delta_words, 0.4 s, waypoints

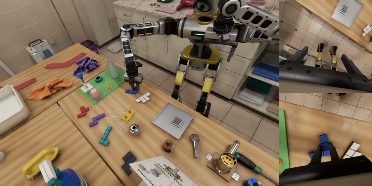R -114 696 670, 0 100 0, 94 0 -33, 24. L 285 426 568, 0 100 0, -89 0 46, 110. Base. Camera 714, -9 74 67, 99 13 0

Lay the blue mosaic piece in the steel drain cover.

R right 17 up 24 near 16 cw 19 close 10 L right 0
